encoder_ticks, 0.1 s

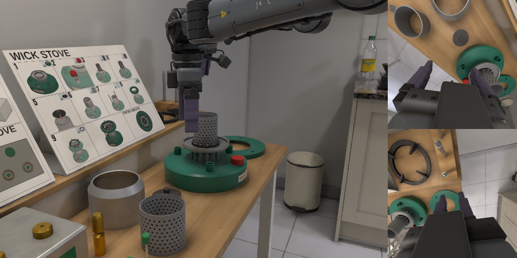R joints 2 -2 9 96 -3 -90 -10, 469 -291 259, 14 1 -99, 7 -100 0, 32. L joints -29 5 -6 115 -23 -85 70, 246 196 208, 0 0 -100, 63 -78 0, 94. Torso joints 745. Base. Camera -135 834 400, 48 -83 -27, -87 -50 0
2070,2029,2149,3137,2019,1026,1930,32,1717,2110,1977,3355,1783,1080,2846,94,745,0,0,2048

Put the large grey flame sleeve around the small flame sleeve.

2071,2030,2147,3136,2020,1027,1931,32,1686,2077,2097,3343,1718,1128,2875,94,745,0,0,2048
